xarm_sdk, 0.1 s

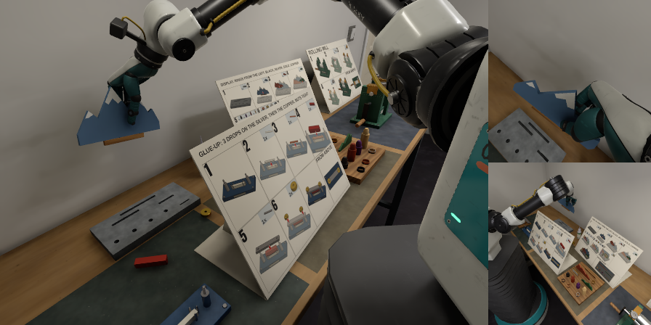R 526 -444 1125, 10 26 -96, 90 -43 -3, 1, tips 16 36 124, 22 52 126, 4 51 124, -12 48 122, -27 49 110. Base. Camera 269 141 1345, -1 -85 -52, -100 3 -4
arm.set_servo_cartesian([526.0, -443.6, 1124.9, -178.4, -16.2, 64.0])
arm.set_gripper_position(9)
arm.move_thumb(15.6, 35.9, 124.4)
arm.move_index(22.0, 52.5, 126.1)
arm.move_middle(3.9, 51.3, 124.1)
arm.move_ring(-12.4, 48.1, 122.0)
arm.move_little(-27.3, 49.0, 109.6)
base.move(0.0, 0.0, 0.0)

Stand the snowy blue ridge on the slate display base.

arm.set_servo_cartesian([534.1, -444.6, 1086.6, -176.2, -13.5, 60.1])
arm.set_gripper_position(0)
arm.move_thumb(15.5, 53.4, 118.2)
arm.move_index(20.0, 38.9, 120.4)
arm.move_middle(4.1, 49.5, 123.3)
arm.move_ring(-11.7, 44.8, 120.4)
arm.move_little(-28.0, 49.7, 109.5)
base.move(0.0, 0.1, 0.0)
